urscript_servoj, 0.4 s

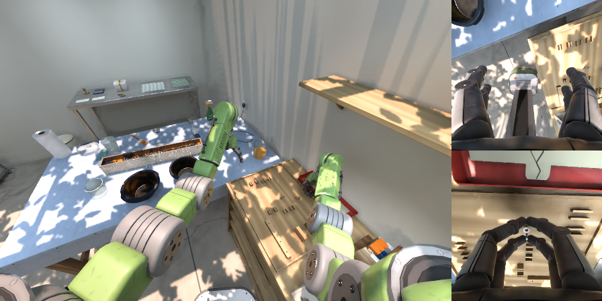R joints 33 28 28 37 142 114 -94, 543 -500 91, 1 -1 -100, -92 -40 0, 0, tips 19 -7 146, 18 6 146, -18 7 147, -18 -8 146. L joints -23 67 -12 63 107 162 -140, 636 -38 293, 0 0 -100, 0 -100 0, 126, tips 18 74 147, 18 -74 147, -18 -74 147, -18 74 147. Torso joints 835. Base. Camera 119 -8 837, 73 -4 -69, -6 -100 0
servoj([0.5780, 0.4906, 0.4951, 0.6539, 2.4821, 1.9922, -1.6468]) # right
rq_move(255) # right
set_thumb([0.019, -0.007, 0.146]) # right
set_index([0.018, 0.006, 0.146]) # right
set_middle([-0.018, 0.007, 0.147]) # right
set_ring([-0.018, -0.008, 0.146]) # right
servoj([-0.4007, 1.1625, -0.2046, 1.0954, 1.8758, 2.8286, -2.4354]) # left
rq_move(0) # left
set_thumb([0.018, 0.074, 0.147]) # left
set_index([0.018, -0.074, 0.147]) # left
set_middle([-0.018, -0.074, 0.147]) # left
set_ring([-0.018, 0.074, 0.147]) # left
set_torso([0.835])
set_base([0.000, 0.000, 0.0000])

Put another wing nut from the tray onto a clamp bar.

servoj([0.6305, 0.2888, 0.7620, 0.7406, 2.3366, 2.2455, -1.8690]) # right
set_thumb([0.019, 0.002, 0.142]) # right
set_index([0.018, -0.005, 0.140]) # right
set_middle([-0.018, -0.009, 0.139]) # right
set_ring([-0.018, 0.007, 0.139]) # right
servoj([-0.4010, 1.1605, -0.2037, 1.0990, 1.8705, 2.8342, -2.4402]) # left
set_base([0.000, 0.000, 0.0001])
